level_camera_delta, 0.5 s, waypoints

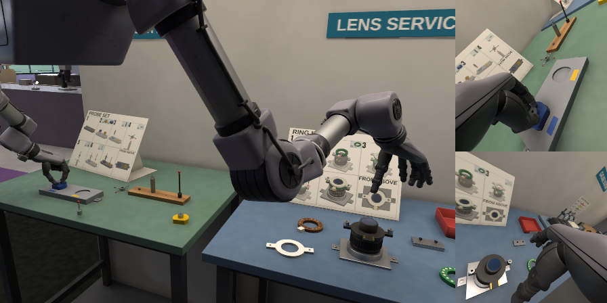R 408 279 709, 2 100 7, 90 -5 42, 96, tips 15 -12 123, 26 105 124, 5 106 125, -16 106 122, -40 102 103. L -663 466 1152, 5 99 12, -79 11 -60, 11, tips 15 -32 124, 21 -58 126, 5 -59 125, -12 -43 56, -28 -40 51. Base. Camera 1399, 1 28 96, 100 -2 0

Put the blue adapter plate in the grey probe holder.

R500500500 L499502497499500500489t501486496i500506497m500506497r500501501l500500500 B500500500
